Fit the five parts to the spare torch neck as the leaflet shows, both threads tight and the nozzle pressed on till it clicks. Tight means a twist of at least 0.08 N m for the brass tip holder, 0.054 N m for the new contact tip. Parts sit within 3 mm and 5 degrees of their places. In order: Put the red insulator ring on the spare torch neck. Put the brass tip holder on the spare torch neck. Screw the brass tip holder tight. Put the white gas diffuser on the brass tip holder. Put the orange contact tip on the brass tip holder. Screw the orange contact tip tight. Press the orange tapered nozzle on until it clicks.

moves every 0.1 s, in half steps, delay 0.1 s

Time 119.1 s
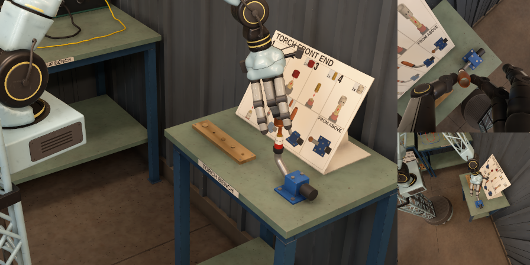C530 R554700619532594489478496403023t500476675i530594676m500522677r470596676e450553624

R500526500
R500526500
R500524500
R500518500
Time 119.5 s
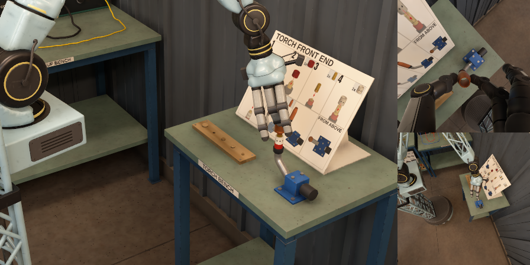C530 R555705620532594489478496403023t500476675i530594676m500522677r470596676e453555626

R498514500
R500510500
R500508500
R500506500
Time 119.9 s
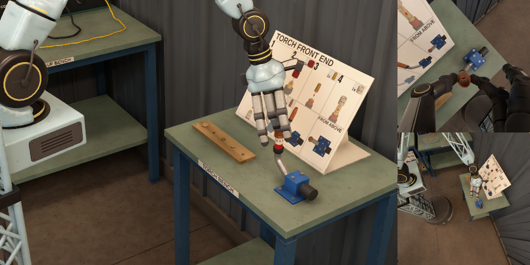C530 R555709620532594489478496403023t500476675i530594676m500522677r470596676e455557627

R500504500
hold
R500500500
hold
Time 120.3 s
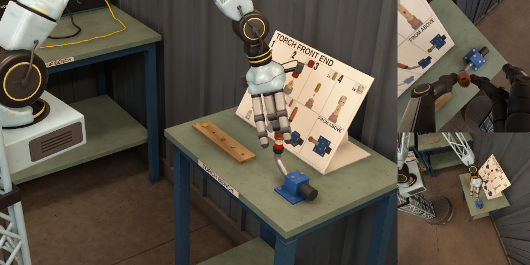C530 R555710620532594489478496403023t500476675i530594676m500522677r470596676e456557627

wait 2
R498504498t500516494i500502500m500475490
R498510498t500518493i500501500m500472488
R498514498t500519493
R498514500
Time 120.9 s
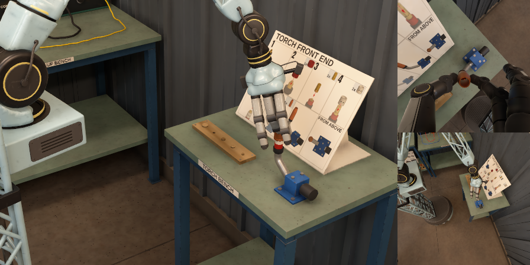C530 R554711619532594489478496403022t500476675i530596676m500522677r470596676e456558627

R498510500
R500508500
hold
R500504500t500517494m500473489r500499501
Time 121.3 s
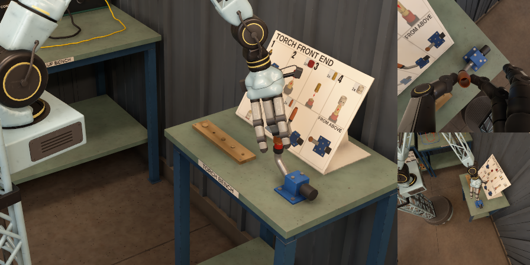C530 R554713619532594489478496403022t500476675i530595676m500522677r470596676e458559628

R500504500
R498504500
R500504500
R500504500
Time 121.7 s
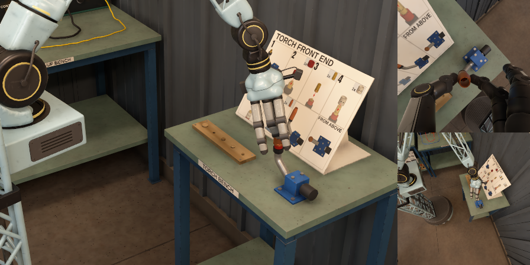C530 R554714619532594489478496403022t500476675i530595676m500522677r470595677e458560628

R500504498
hold
Rm500474489
R500502500
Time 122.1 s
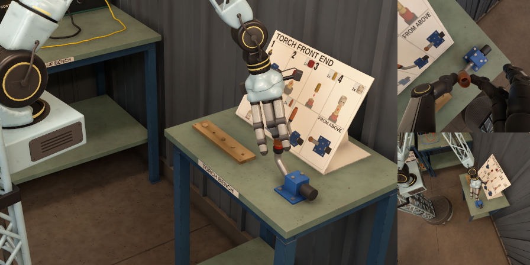C530 R554715619532594489478497403022t500476675i530595676m500522677r470595677e459560628

hold
hold
R500506500500500502500
R500510500498500502500
R500512502496500503500
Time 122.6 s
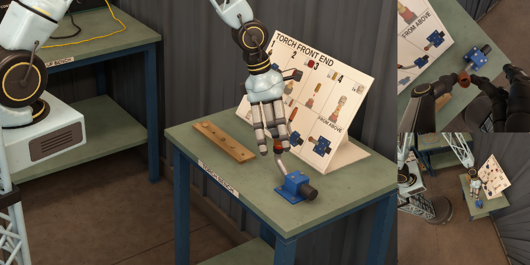C530 R554715619532594489478496403022t500476675i530595676m500522677r470595677e459560628

R500514502
R500516500498500502500
R502518500
R500520500
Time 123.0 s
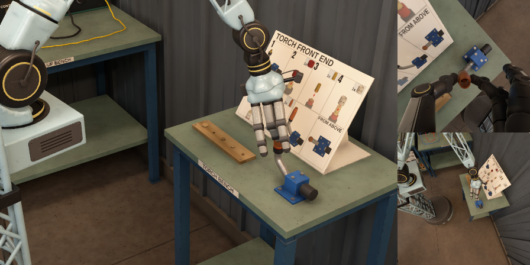C530 R554717620531594488478495403022t500476675i530595676m500522677r470595677e460562630

R500520500
R498520500
R498522500t500517494m500472489
R498522500t500518493m500471488
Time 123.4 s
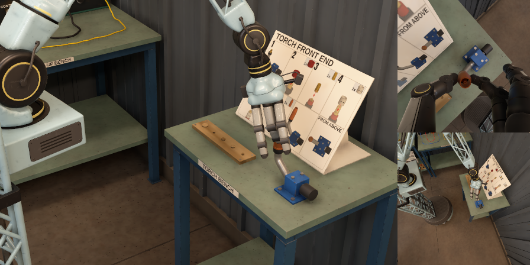C530 R555718620531594488478495403022t500477675i530595676m500522677r470595677e461562630

R498520500
Rm500470487
Rt500518493
Rt500519493m500469487
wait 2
R498514498
R498510498
R498506500
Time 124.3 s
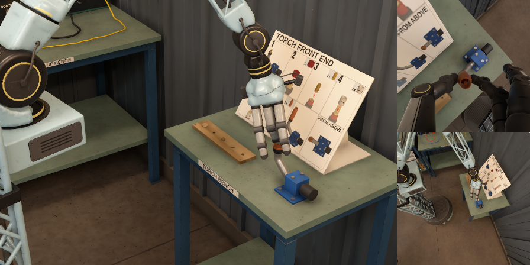C530 R555719620531594488478495403022t500477674i530595676m500522677r470595677e461563630

R498502500
R498500500
R498498500
R498496500
hold
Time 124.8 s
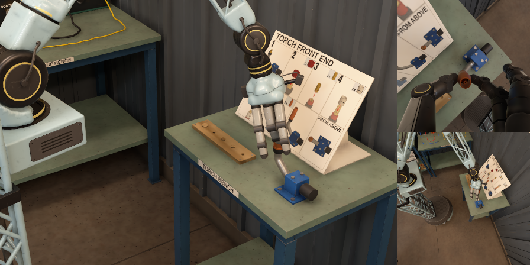C530 R555718620530594488478494403022t500477675i530595676m500522677r470595677e461563630

hold
Rt500519493m500471488
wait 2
R498500500t500509497m500485495
R498502500t500500499m500499500
Rt500499500m500501500
R500502500
R500502500t500499500
Rm500500499
R500494500t500495500i500502499m500504500r500502499
R498486500t500493500i500515492m500507500r500516491
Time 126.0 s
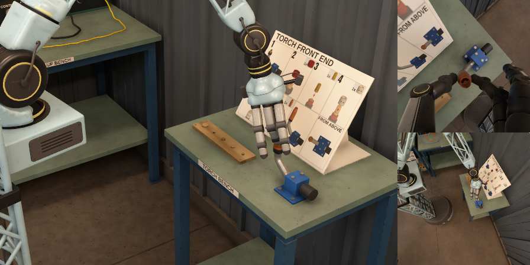C530 R554718620530594488478494403027t500474675i530595676m500525678r470595677e461563630

R494470501i500517491r500521488
R490456502t500498500i500516490m500502500r500520487
R482438503t500496500i500515489m500503500r500514489e456462483
R474428504t500494500i500513490m500506500r500510492
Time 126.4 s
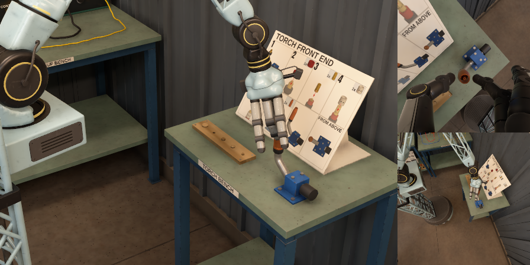C530 R553713620530594488478495403039t500468675i530611668m500531678r470614666e457559629

R468424506t500493500
R465430508i500505496r500504497
R469444507
R476456504
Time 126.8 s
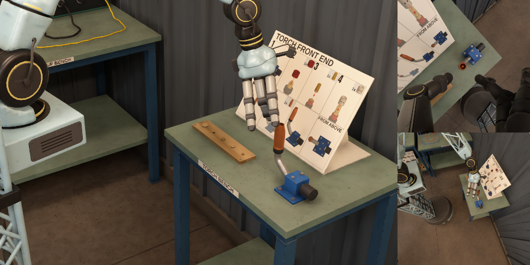C530 R547698621531594488478495403050t500462675i530623658m500536678r470624657e444550625

R484474503
R492488503
R498496500
hold
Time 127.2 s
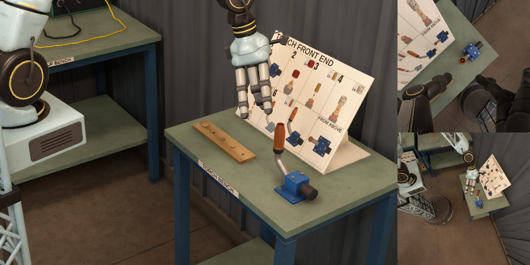C530 R543691622531594488478495403052t500461675i530624657m500536678r470625657e438546624

hold
hold
hold
hold
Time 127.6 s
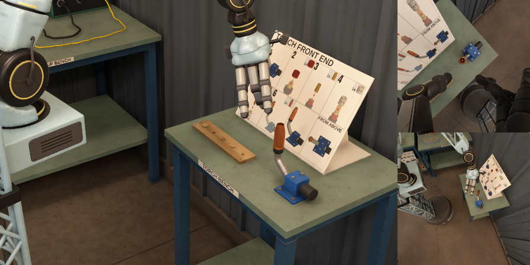C530 R543691622530594488478494403052t500461675i530624657m500536678r470625657e438546624

hold
hold
hold
hold
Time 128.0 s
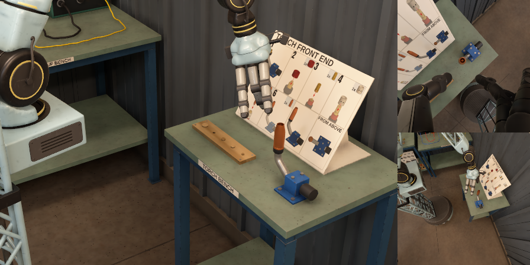C530 R543691622530594488478494403052t500461675i530624657m500536678r470625657e438546624

done
